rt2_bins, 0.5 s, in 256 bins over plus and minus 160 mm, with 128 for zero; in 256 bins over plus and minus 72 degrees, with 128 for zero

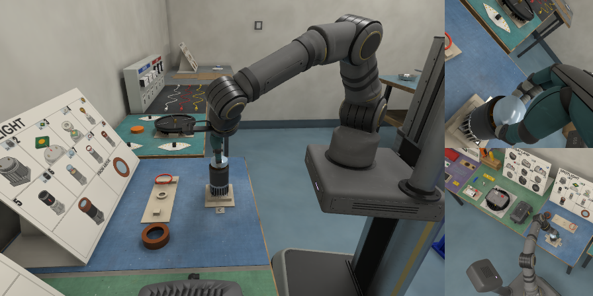R 461 187 945, -1 0 -100, 20 -98 0, 41, tips 12 11 105, 18 64 106, 4 65 105. Base. Camera 377 730 1256, 12 -88 -45, -99 -13 0

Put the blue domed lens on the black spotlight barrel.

0 127 127 124 130 122 128 136 128 128 128 128 128 128 128 128 128 128 128 128
